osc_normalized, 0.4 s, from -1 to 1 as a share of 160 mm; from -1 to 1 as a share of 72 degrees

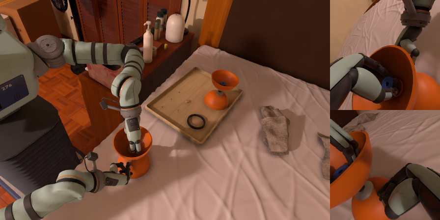R 609 102 51, -28 85 -46, 94 13 -33, 0, tips 18 37 67, 14 41 105, 5 37 62. L 607 142 115, -1 1 -100, -80 60 1, 18, tips 14 -24 104, 18 -55 105, 3 -54 105. Base. Camera 837 -127 687, -29 61 -74, 85 52 9

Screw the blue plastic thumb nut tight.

[0.000, 0.000, 0.000, 0.000, 0.000, 0.000, 1.00, 0.000, 0.000, 0.000, 0.000, 0.000, 0.000, 0.000, 0.000, 0.000, -0.003, 0.006, -0.003, -0.007, 0.002, -0.514, 0.91, -0.004, -0.005, -0.005, 0.002, 0.012, -0.007, 0.000, 0.000, 0.000, 0.000, 0.000, 0.000]
